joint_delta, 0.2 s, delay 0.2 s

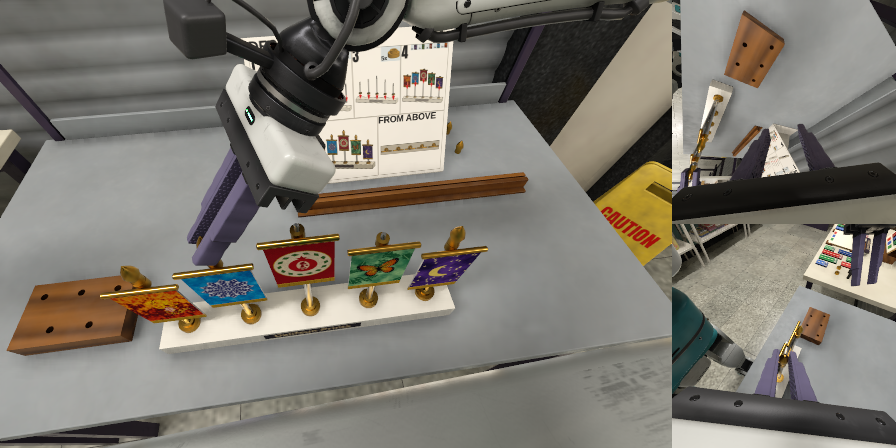R joints 108 26 -100 112 -56 47 -31, 331 93 266, -17 62 -77, 96 27 0, 17. L joints 85 93 -77 97 123 -69 -51, 462 411 263, 42 -53 -74, 78 62 0, 51. Torso joints 349. Base. Head -10 55. Camera 141 -12 547, 56 -10 -82, -17 -99 0

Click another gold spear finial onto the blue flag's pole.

R498500498501497498500484 B500500500
